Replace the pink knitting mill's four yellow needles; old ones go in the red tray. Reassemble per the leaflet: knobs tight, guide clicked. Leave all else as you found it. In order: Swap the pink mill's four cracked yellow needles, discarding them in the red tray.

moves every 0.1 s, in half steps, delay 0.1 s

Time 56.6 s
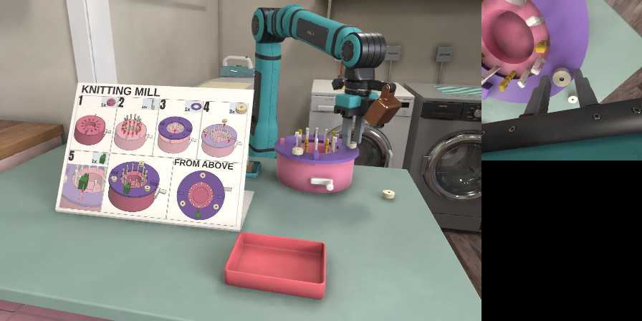C520 R573572477500600501582500557035

R497498501498626499500
R498496504500626500500
R498496502500626500500
R501498502500628500500
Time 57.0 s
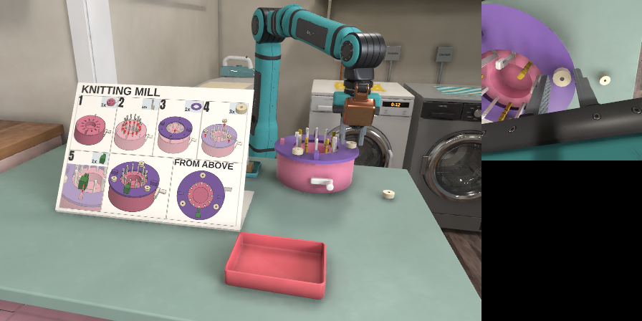C520 R573572478500600500595500469035

R499498503500628500500
R500498503500618500500
R499500502500596500500
R499502502502566501500
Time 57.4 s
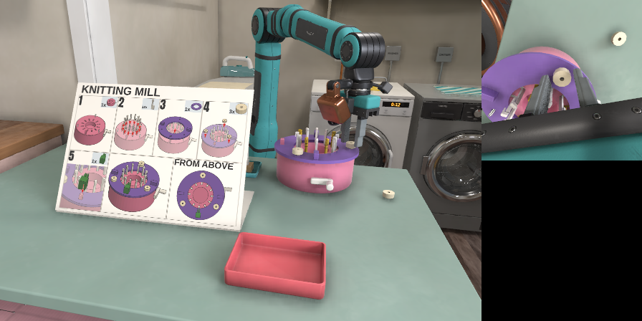C520 R573572478501600500543500410035

R497502501502534501500
R498500502500512500500
hold
R499496504
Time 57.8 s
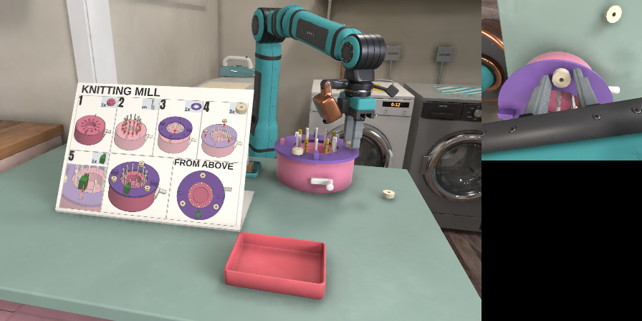C520 R573573478500600500515500401035

hold
hold
R498498502500500500465
hold
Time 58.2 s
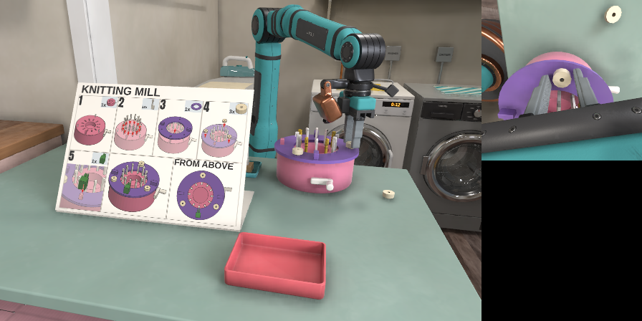C520 R573573478500600500515500401035

hold
hold
R498498502500498500500
R500498502500464500500
R500496502500418500500
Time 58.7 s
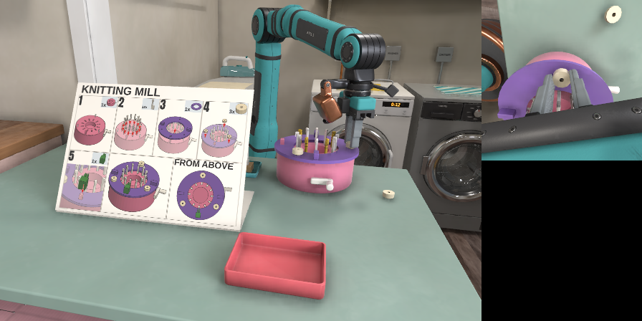C520 R573573478500600500516500401024

R499496504500386500500
R499496504500374500500
R498496503500374500500
R497496503500372500500
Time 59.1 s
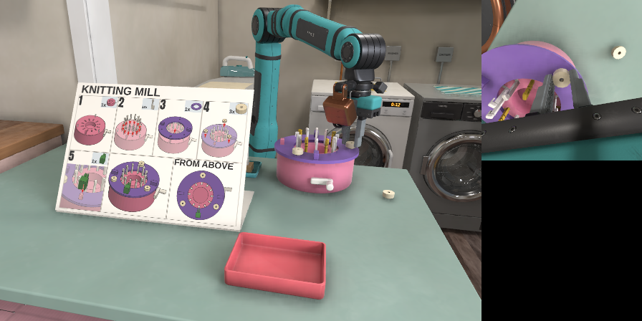C520 R573573477500600500577500436024

R499496503500372500500
R499496503500372500500
R498496502500372500500
R498498502500374500500
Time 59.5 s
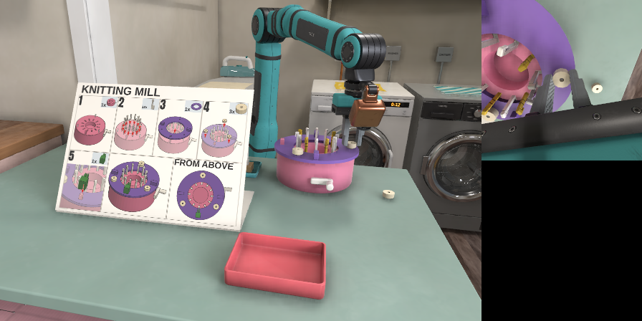C520 R573573477500600500599500513024

R498498501500374500500
R499498502500372500500
R499498502500372500500
R500498503500372500500
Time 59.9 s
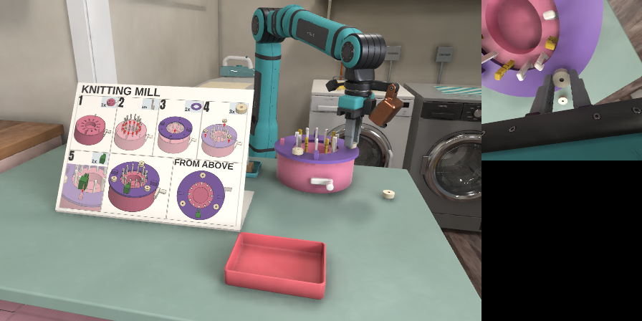C520 R573573477500600500567500575024

R499498503500372500500
R499498503500372500500
R498498502500374500500
R498498502500374500500
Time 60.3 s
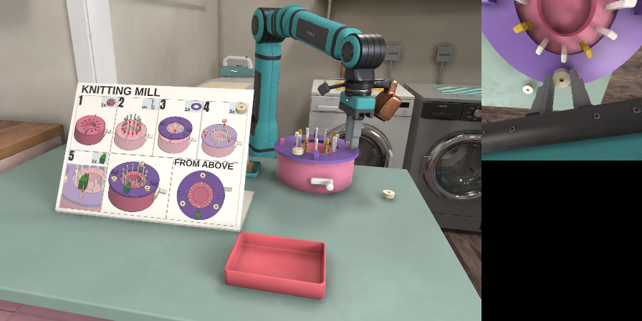C520 R573573478500600500480500598024

R497498501500372500500
R498498504502372501500
R499498502500372500500
R498496501500374500500
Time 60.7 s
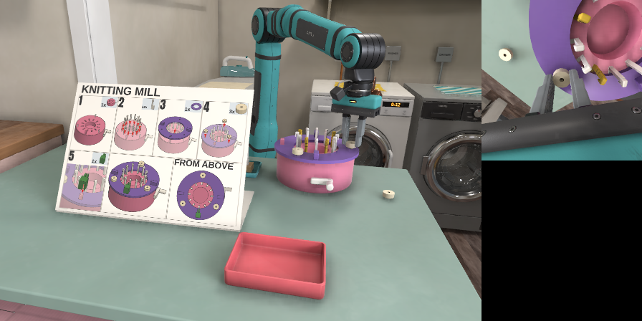C520 R573572478500600500421500561024

R499496503500392500500
R499496502500418500500
R498496502500452500500
R498496502500478500514
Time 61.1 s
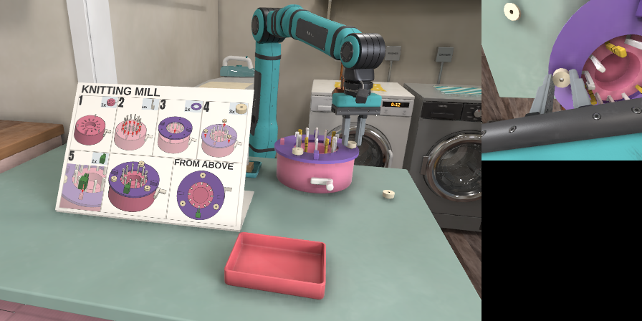C520 R573572478500600500400500491024

R498496502500494500511
hold
hold
R499498504500502500500
R499496504500536500500
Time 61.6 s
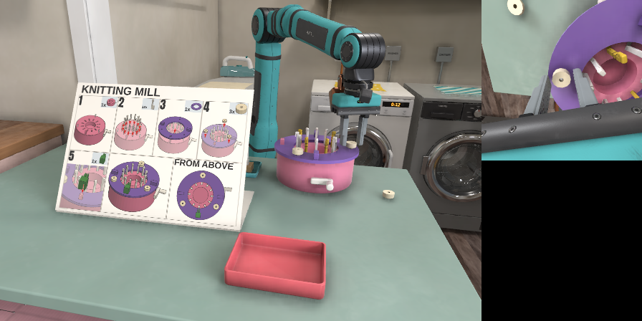C520 R573572478500600500401500485035

R500496502500582500500
R498494502500616500500
R498496502500626500500
R499496502500626500500
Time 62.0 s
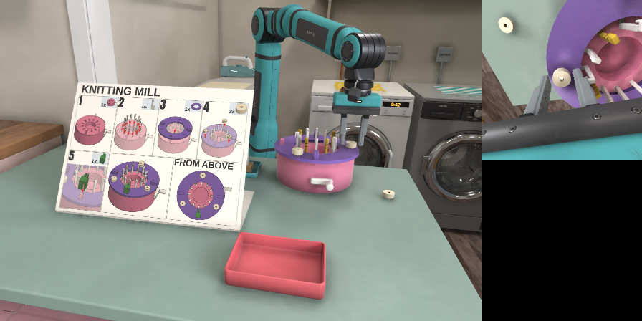C520 R573572478500600500404500527035

R499498503500626500500
R498498501500628500500
R497498503500628500500
R498496504500628500500
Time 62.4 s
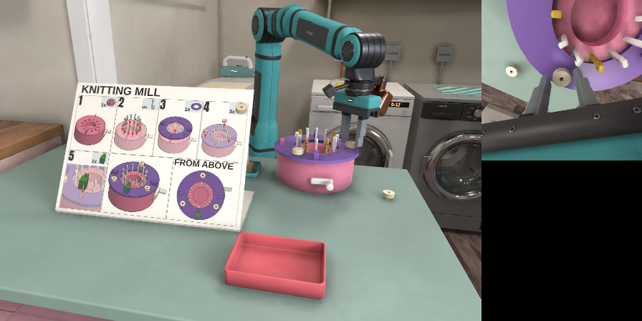C520 R573572478500600500454499589035

R499496504498628499500
R498496502498628500500
R498498502498626500500
R498498501500626500500
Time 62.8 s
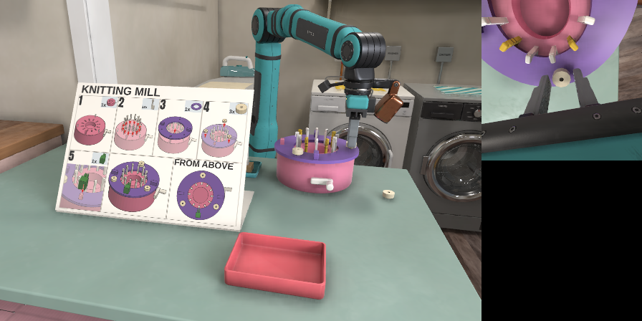C520 R573572478500600500534500594035

R499498503500626500500
R499498501500628500500
R499498502500628500500
R499496502500628500500
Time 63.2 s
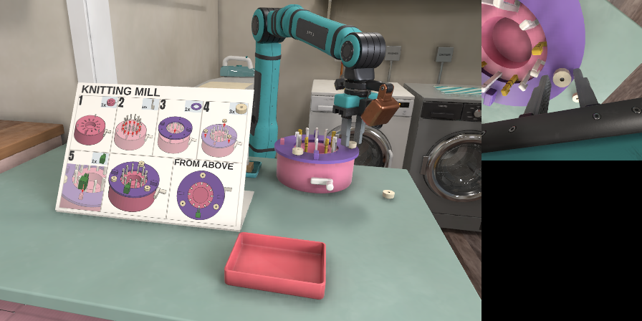C520 R573572477500600501592500540035

R500496502500628500500
R500496504498626500500
R498498502498626500500
R499498503500626500500
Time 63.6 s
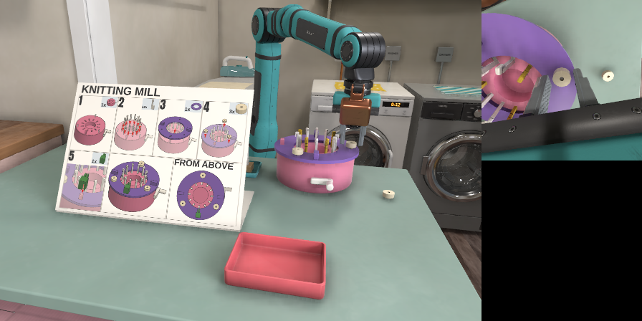C520 R573572477501600500591500460035

R498498501501626502500
R499498501501608501500
R499500502500584500500
R499500504500550500500
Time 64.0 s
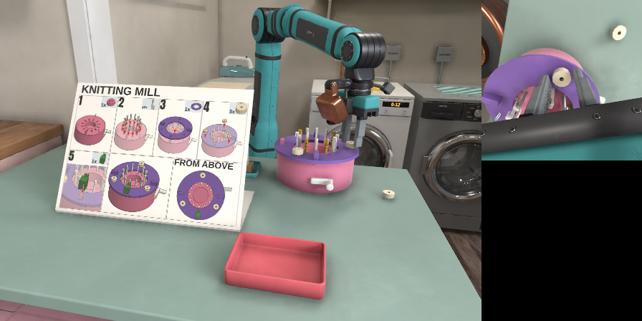C520 R573572478500600500536500407035

R499500504
hold
hold
hold
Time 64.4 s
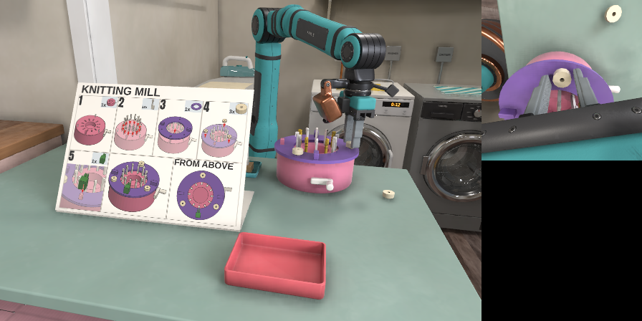C520 R573573478500600500515500401035

R498498502500500500465
hold
hold
hold
R498498502500482500500
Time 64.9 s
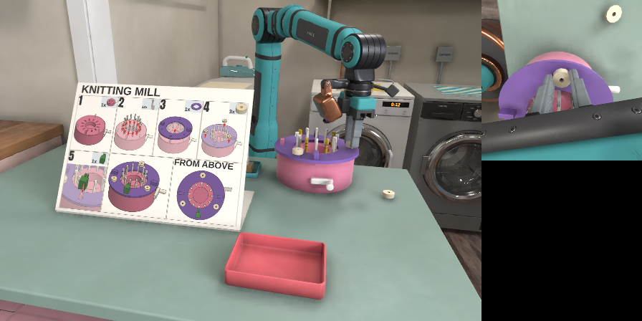C520 R573573478500600500515500401024

R498498502500442500500
R498498502500402500500
R499498502500380500500
R499498502498374499500
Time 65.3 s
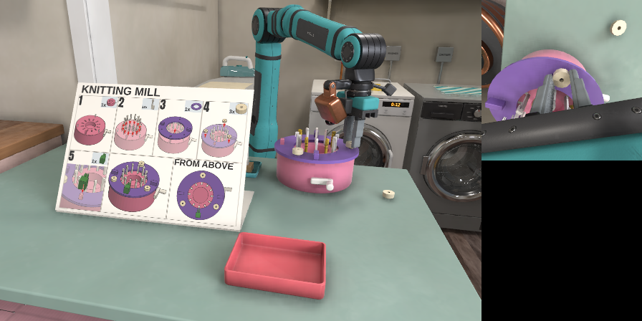C520 R573573478500600500544500410024

R498498503498372499500
R497498503499372498500
R499498503500374500500
R499498502500374500500
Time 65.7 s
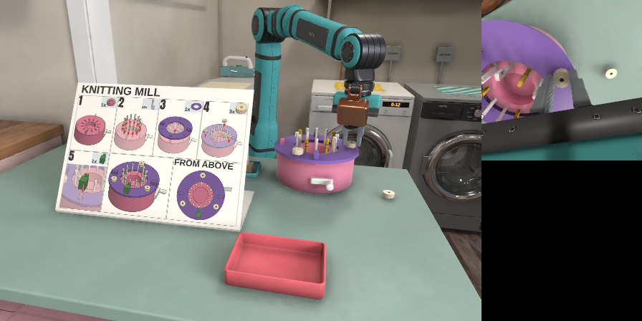C520 R573573477500600500596500471024

R498498502500374500500
R498498502500374498500
R497498501501374498500
R498498503500374500500
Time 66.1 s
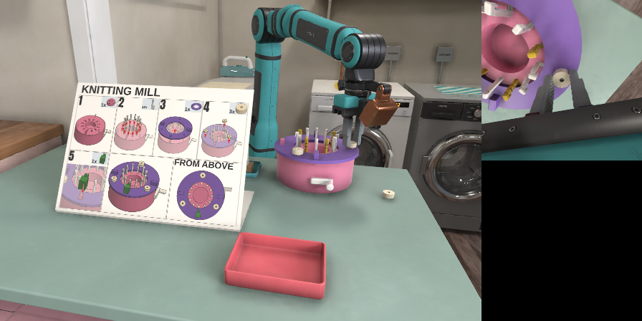C520 R573572477500600500587500550024

R497498503500374500500
R500498503500374500500
R499498503500372500500
R499498502500372500500
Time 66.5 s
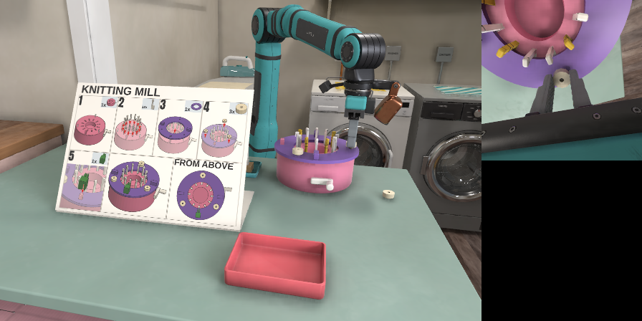C520 R573572478500600500524500597024

R498498502500374500500
R498498502500374500500
R497498501500374500500
R499498502500374500500
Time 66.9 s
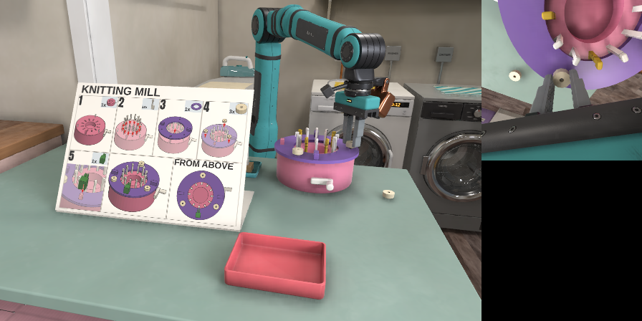C520 R573572478500600500445500584024

R499498501500374500500
R498498501500372500500
R499496503500386500500
R498490502500428500500
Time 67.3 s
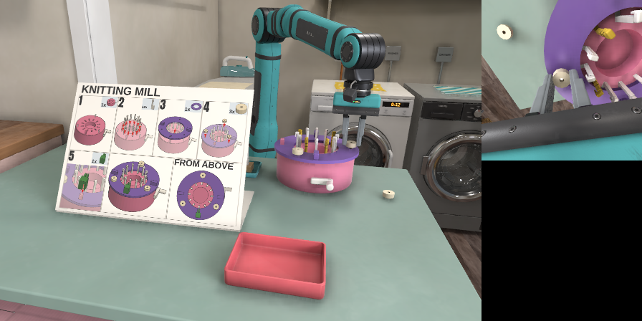C520 R573572478500600500401500517024

R498484502
R498486502498494500500
hold
hold
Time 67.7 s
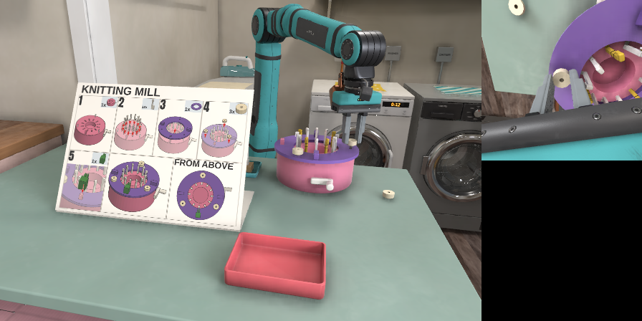C520 R573571478500600500401500486024

R500488502
R500476502
R500458502500504500500
R502450502500510500500
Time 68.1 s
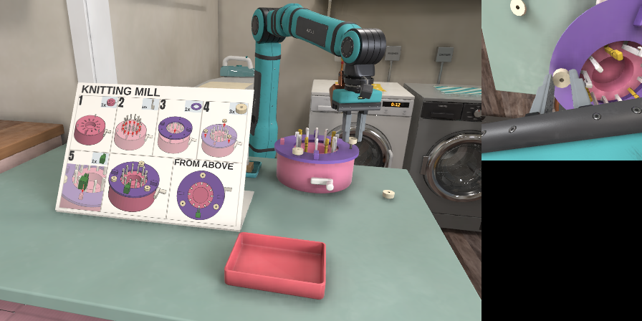C520 R573569478500600500401500485024

R508458499500532500500
R516478498500554500500
R526498496500584500500
R532510495500604500500
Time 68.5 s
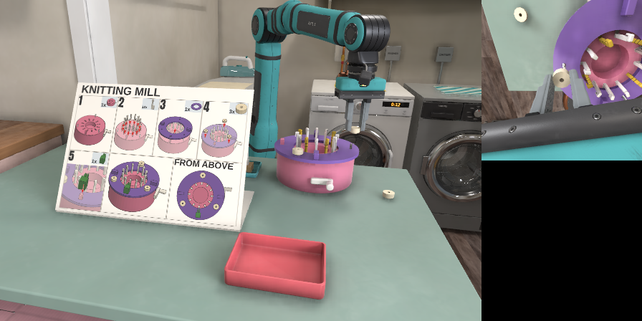C520 R574562477500600500400500503024

R535518494500618500500
R538524492500620500500
R538530493499622498500
R536534494499622499500
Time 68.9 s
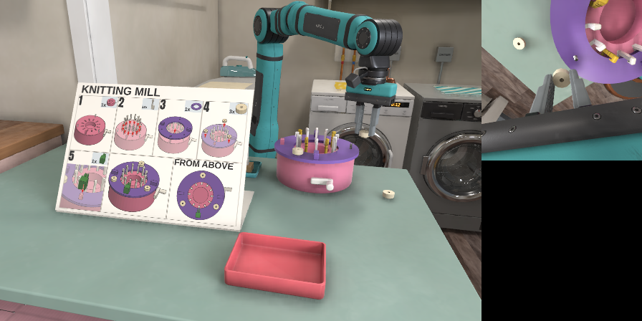C520 R581565476499600500426499568024

R535540496498620499500
R537546495501618498500
R537548493500618498500
R536548494498618498500
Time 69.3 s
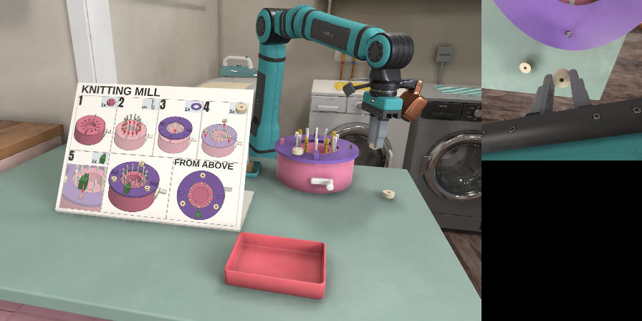C520 R587572474499600500486500599024

R538550495498616500500
R537550496498614501500
R533548493500610500500
R530546493499602498500
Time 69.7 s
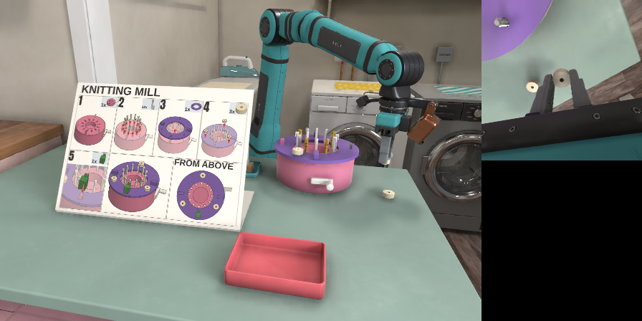C520 R594582473500600500557500582024

R524548496498576499500
R514550499500548500500
R506540502500524500500
R501528503
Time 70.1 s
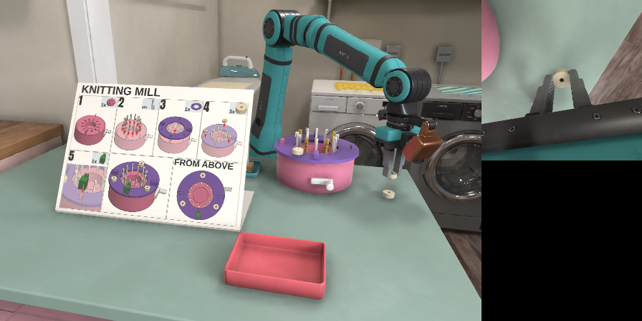C520 R600593471500600500594500534024

R499514502
hold
hold
R497498501500500500515
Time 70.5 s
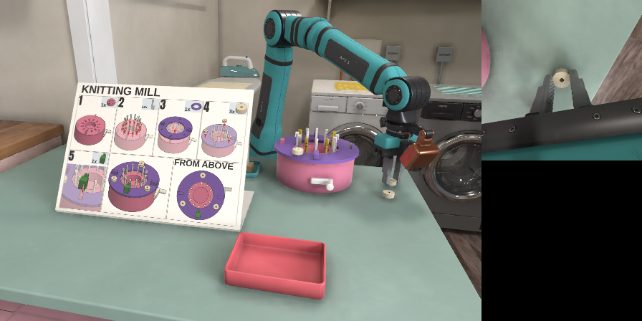C520 R600596471500600500596500530024

R497498501500500500508
hold
R499498502
R499496502
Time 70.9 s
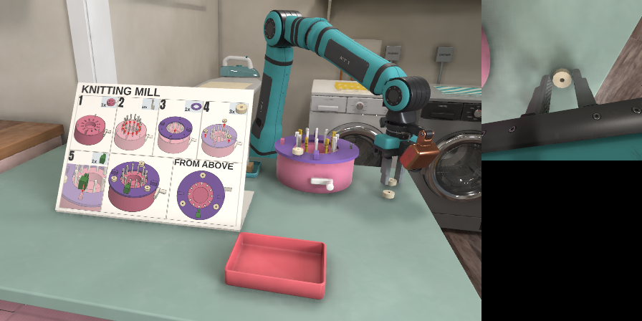C520 R600597471500600501596500530032

R499484502
R496466501498502499500
R483442501498516499500
R469422499500532500500
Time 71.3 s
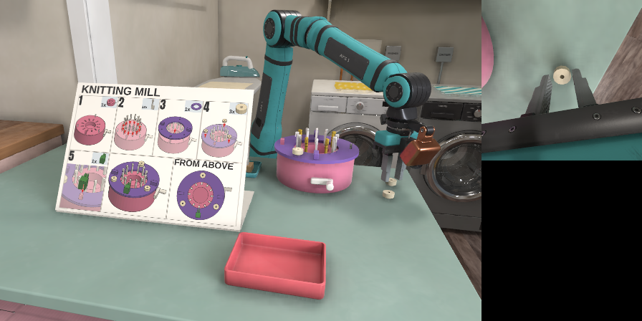C520 R600593471500600500596500529032

R451406497500552500500
R437400497500566500500
R428402495500576500500
R424410495500582500500
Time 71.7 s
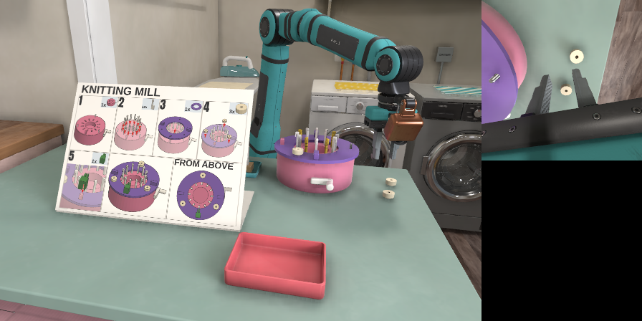C520 R593579470500600500600500501032

R419424494500588502500
R414440495501592502500
R409460495501598502500
R408474495500600500500
